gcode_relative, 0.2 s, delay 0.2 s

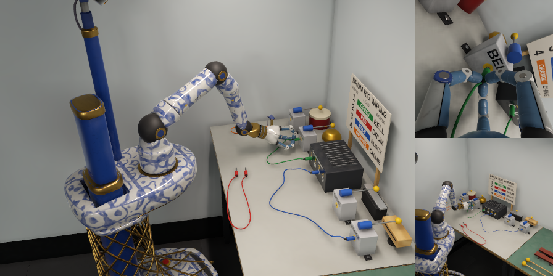R 712 -50 45, 84 -39 -37, -20 -86 47, 8, tips 0 -12 132, 10 5 131, -12 5 132. Base. Camera -485 -1413 1188, 41 75 -53, 86 -51 -6

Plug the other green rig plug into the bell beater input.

G91 G1 X0.6 Y-0.8 Z-0.2 A0.0 B0.0 C0.0 S0.0
